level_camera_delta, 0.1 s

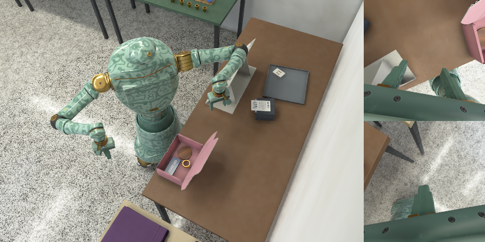R -517 1547 733, 7 97 -25, -96 0 -28, 0. L 92 1473 989, -1 100 -1, -94 -1 -34, 68. Base. Camera 1715, -6 85 52, 100 7 0

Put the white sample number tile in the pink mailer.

R500500500500500500500 L557499504502484500500 B500500500
